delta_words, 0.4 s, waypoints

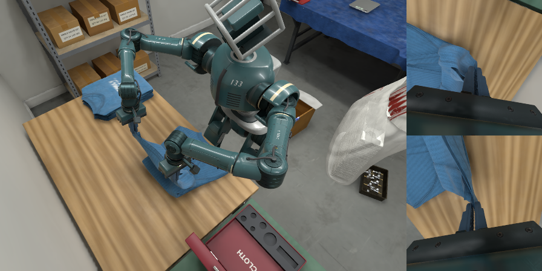R -299 868 690, -10 99 -10, -76 -14 -64, 5. L -108 870 458, -11 99 -9, -75 -14 -65, 4. Base. Camera 1871, 0 80 60, 100 0 0

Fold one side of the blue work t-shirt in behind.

R left 30 down 26 near 27 tipaway 1 tipright 1 open 2 L left 30 down 27 near 25 tipaway 1 tipright 1 open 3
